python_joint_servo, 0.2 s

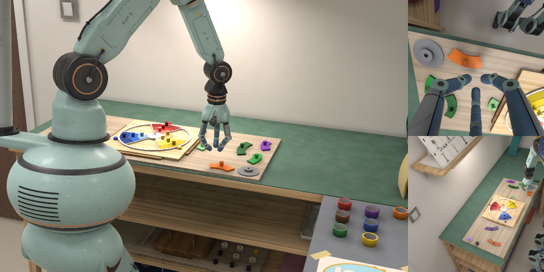R joints 40 32 118 15 24 -125, 303 -281 74, 1 1 -100, 32 95 1, 21, tips 0 -18 147, 16 9 146, -16 9 146. Torso joints 266. Base. Camera -1238 -747 734, 89 29 -36, 32 -95 2
arm.servo_j([0.704, 0.564, 2.064, 0.258, 0.412, -2.181])
arm.gripper.move(0.021)
arm.move_thumb(0.000, -0.018, 0.147)
arm.move_index(0.016, 0.009, 0.146)
arm.move_middle(-0.016, 0.009, 0.146)
torso.move(0.266)
base.move(0.000, 0.000, 0.000)

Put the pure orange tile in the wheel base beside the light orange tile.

arm.servo_j([0.763, 0.599, 2.043, 0.261, 0.401, -2.174])
